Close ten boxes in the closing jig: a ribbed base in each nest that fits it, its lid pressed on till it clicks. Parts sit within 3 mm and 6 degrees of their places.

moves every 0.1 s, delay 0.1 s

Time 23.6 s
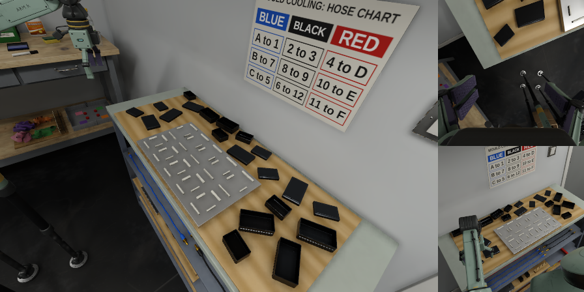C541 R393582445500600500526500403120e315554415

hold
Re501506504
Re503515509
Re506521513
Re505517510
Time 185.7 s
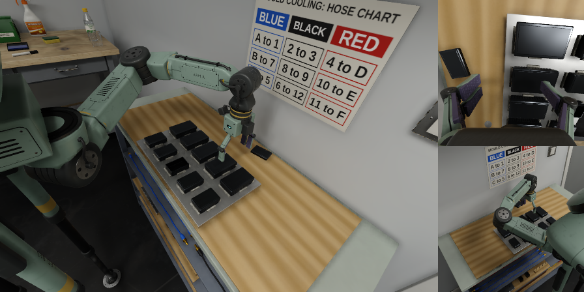C541 R529616381500600500426500432108e448564419

R542500528501493499500e528504491
R541501528501493499500e530504489
R538503526501494499500e528506489
R532506521501495499500e526505489
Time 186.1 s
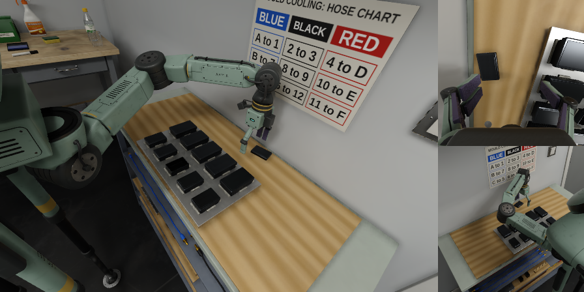C541 R547616392499600499434499425108e460565414

R523507515
R512506508
R507506504
R505506504500500500500
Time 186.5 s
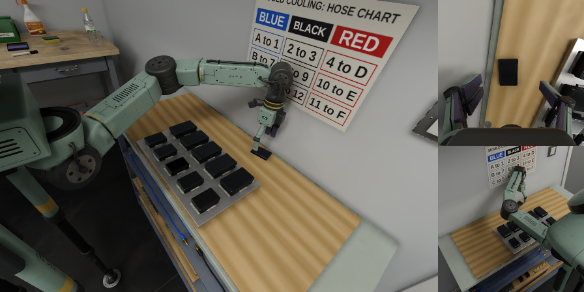C541 R555617397500600500437500422106e467567411

R505505504
hold
hold
R506510504498500503460
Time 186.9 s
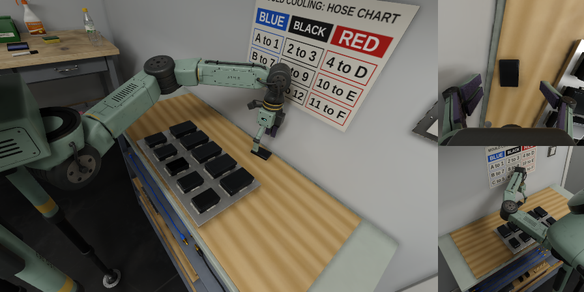C541 R556618398503600502438503422106e466567412

R506516505498500503460
R506524505497500504460
R503526503497500504460
R501522501
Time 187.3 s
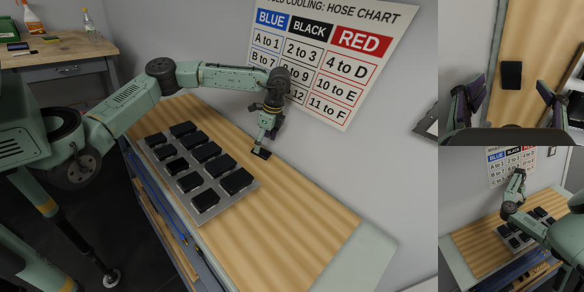C541 R557622398503600502439503421091e467569412

R500514499
hold
hold
hold
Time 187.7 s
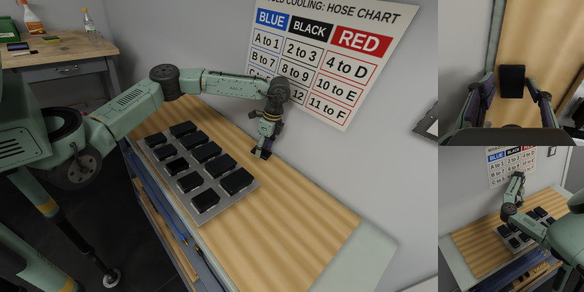C541 R558629399500600500439500421059e468573412

hold
R500500500500500500479
hold
hold
hold
